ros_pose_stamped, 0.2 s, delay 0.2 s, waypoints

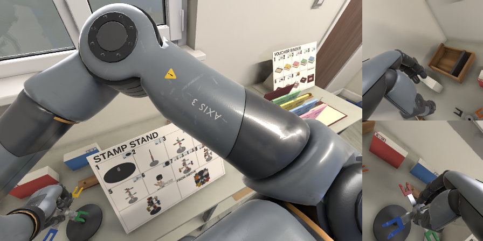R 380 193 149, 2 -3 -100, 99 -12 2, 16, tips 17 30 124, 25 62 125, 6 63 123, -14 42 56. L 468 425 275, 0 -1 -100, -50 -86 0, 47, tips 17 -15 123, 26 -78 125, 6 -79 125, -13 -40 67. Base. Camera 120 -39 621, 61 -35 -72, -49 -87 0
right_pose: {position: {x: 0.3803, y: 0.1931, z: 0.1488}, orientation: {x: 0.748, y: 0.663, z: -0.004, w: 0.020}}
right_gripper: {position: 0.0161}
right_thumb: {thumb_x: 0.0171, thumb_y: 0.0301, thumb_z: 0.1236}
right_index: {index_x: 0.0249, index_y: 0.0622, index_z: 0.1245}
right_middle: {middle_x: 0.0056, middle_y: 0.0631, middle_z: 0.1227}
right_ring: {ring_x: -0.0135, ring_y: 0.0424, ring_z: 0.0564}
left_pose: {position: {x: 0.4681, y: 0.4252, z: 0.2753}, orientation: {x: 0.965, y: -0.261, z: 0.002, w: 0.003}}
left_gripper: {position: 0.0471}
left_thumb: {thumb_x: 0.0172, thumb_y: -0.0148, thumb_z: 0.1232}
left_index: {index_x: 0.0264, index_y: -0.0781, index_z: 0.1247}
left_middle: {middle_x: 0.0056, middle_y: -0.0787, middle_z: 0.1248}
left_ring: {ring_x: -0.0131, ring_y: -0.0402, ring_z: 0.0665}
base: {forward: 0.0000, left: 0.0000, turn_left: 0.000}

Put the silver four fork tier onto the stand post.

right_pose: {position: {x: 0.3805, y: 0.1934, z: 0.1453}, orientation: {x: 0.748, y: 0.663, z: 0.002, w: 0.018}}
right_gripper: {position: 0.0018}
right_thumb: {thumb_x: 0.0202, thumb_y: 0.0510, thumb_z: 0.1165}
right_index: {index_x: 0.0240, index_y: 0.0474, index_z: 0.1191}
right_middle: {middle_x: 0.0056, middle_y: 0.0569, middle_z: 0.1202}
right_ring: {ring_x: -0.0134, ring_y: 0.0424, ring_z: 0.0572}
left_pose: {position: {x: 0.4679, y: 0.4250, z: 0.2755}, orientation: {x: 0.965, y: -0.261, z: 0.002, w: 0.003}}
left_gripper: {position: 0.0481}
left_thumb: {thumb_x: 0.0173, thumb_y: -0.0148, thumb_z: 0.1232}
left_index: {index_x: 0.0261, index_y: -0.0788, index_z: 0.1246}
left_middle: {middle_x: 0.0056, middle_y: -0.0786, middle_z: 0.1249}
left_ring: {ring_x: -0.0133, ring_y: -0.0402, ring_z: 0.0667}
base: {forward: 0.0002, left: 0.0000, turn_left: 0.001}
